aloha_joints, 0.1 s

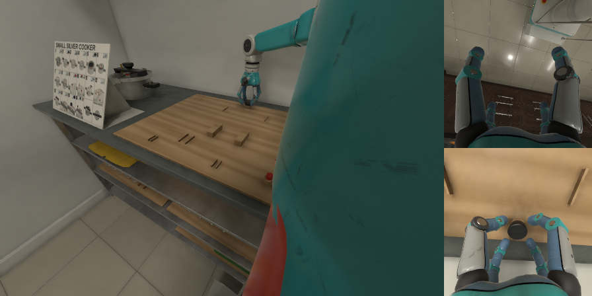R joints 20 72 -21 50 79 -78 12, 353 -726 44, 0 -1 -100, 77 -63 0, 47, tips 0 -31 123, 30 0 123, 0 30 123, -30 0 123. L joints 60 80 -71 138 -100 78 -48, 302 298 146, 0 0 -100, -50 -87 0, 126, tips 0 73 123, 73 0 123, 0 -73 123, -73 0 123. Torso joints 510. Base. Head -60 38. Camera 119 -75 296, 39 -68 -62, -87 -50 0
[1.053, 1.405, -1.235, 2.416, -1.739, 1.363, -0.835, 1.00, 0.000, 0.073, 0.123, 0.073, 0.000, 0.123, 0.000, -0.073, 0.123, -0.073, 0.000, 0.123, 0.347, 1.263, -0.375, 0.866, 1.378, -1.362, 0.208, 0.38, 0.000, -0.031, 0.123, 0.030, 0.000, 0.123, 0.000, 0.030, 0.123, -0.030, 0.000, 0.123, 0.510, 0.000, 0.000, 0.000, -1.046, 0.662]

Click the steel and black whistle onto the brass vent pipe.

[1.053, 1.405, -1.235, 2.416, -1.739, 1.363, -0.835, 1.00, 0.000, 0.073, 0.123, 0.073, 0.000, 0.123, 0.000, -0.073, 0.123, -0.073, 0.000, 0.123, 0.344, 1.255, -0.376, 0.860, 1.374, -1.354, 0.206, 0.38, 0.000, -0.030, 0.124, 0.031, 0.000, 0.123, 0.000, 0.030, 0.124, -0.031, 0.000, 0.123, 0.510, 0.000, 0.000, 0.000, -1.044, 0.663]
